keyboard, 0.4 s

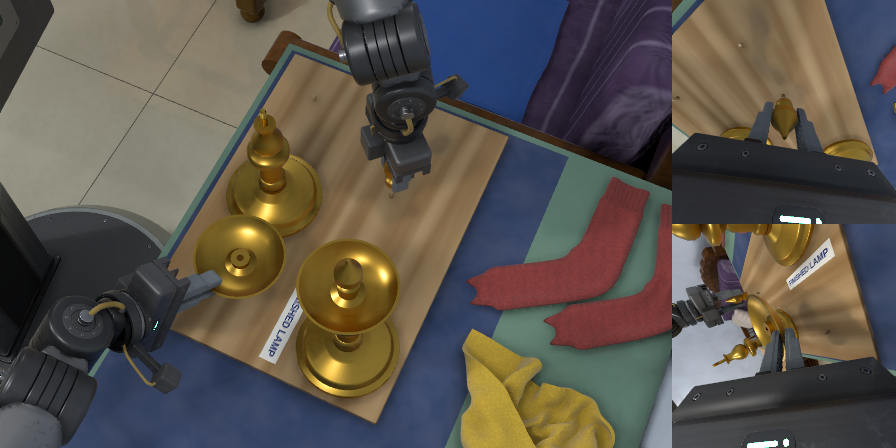R -166 1082 455, 59 59 55, -41 81 -42, 6. L 70 1118 635, 1 100 0, 33 0 -94, 31. Camera 1983, -1 90 45, 100 1 0

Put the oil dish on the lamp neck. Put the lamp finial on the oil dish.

R> d6 r43 w5 q1 x6 L> a2 r24 q3 x31
